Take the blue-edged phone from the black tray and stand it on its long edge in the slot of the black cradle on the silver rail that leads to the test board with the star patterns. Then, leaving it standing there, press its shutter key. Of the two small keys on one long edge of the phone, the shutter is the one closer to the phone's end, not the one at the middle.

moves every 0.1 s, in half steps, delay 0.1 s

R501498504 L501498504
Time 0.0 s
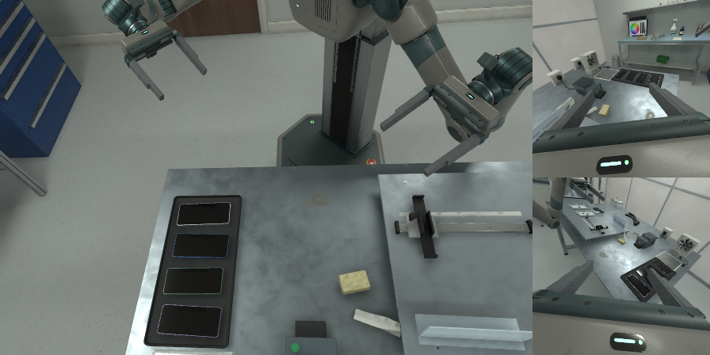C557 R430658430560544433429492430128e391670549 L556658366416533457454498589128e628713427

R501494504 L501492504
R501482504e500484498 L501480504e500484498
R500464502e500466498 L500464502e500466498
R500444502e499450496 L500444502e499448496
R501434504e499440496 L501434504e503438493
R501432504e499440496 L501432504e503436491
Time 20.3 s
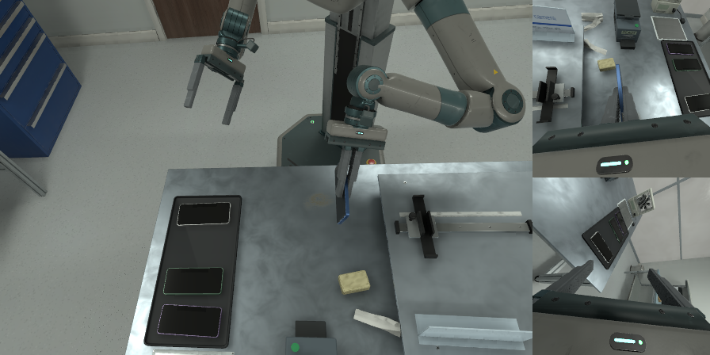C557 R441680422466547418445420477128e448706537 L529693359481577440402479504008e622668403

L603484484481498469500
L573486488486498478500
L541490493492498487500
hold
hold
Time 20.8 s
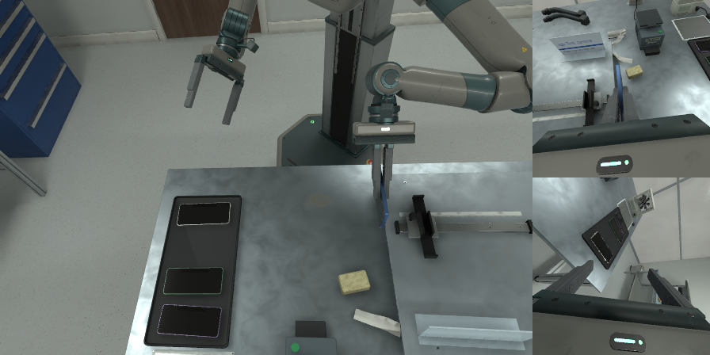C557 R441680421466547418445420477128e448706537 L549690356497571430400500504008e635655404

hold
R501498504
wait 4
L523500494
L544504485e549468525
L571508474500502500500e566494560
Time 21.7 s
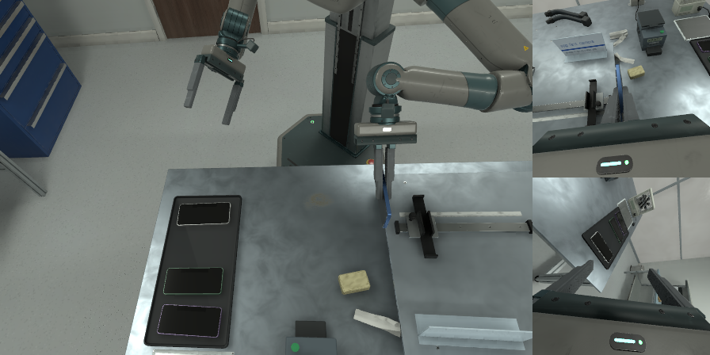C557 R441680421466547418445420477128e448706537 L551691355497571430400500504008e638652405

L585510472e563538589
L598512466e565552605
L607512462e563540605
L603520461e556524594
L584532470e541520577
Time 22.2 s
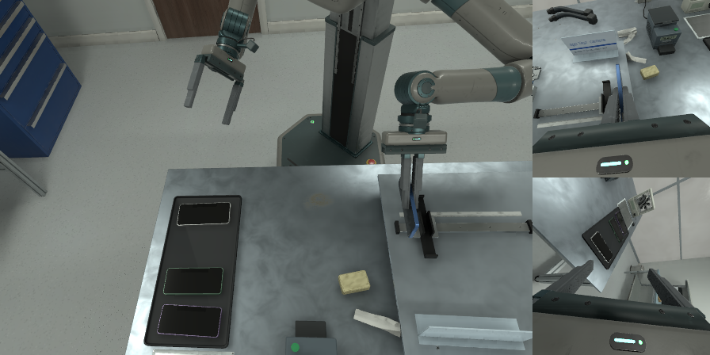C557 R441680422466547418445420477128e448706537 L568694348496572431400499505008e651658424

L556542481e523518553
L529542493498500498500e509518533
L512538498498500498500e503516518
L502532502e498514511
L501528504e497512507
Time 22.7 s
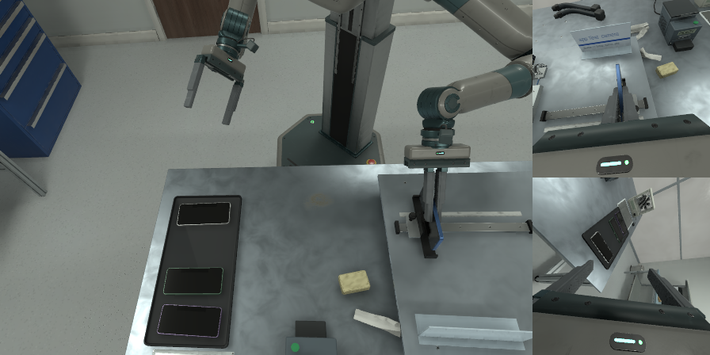C557 R441680422466547418445420477128e448706537 L578702344497571430400500505008e654662432

L499526504
L499522504
hold
hold
hold
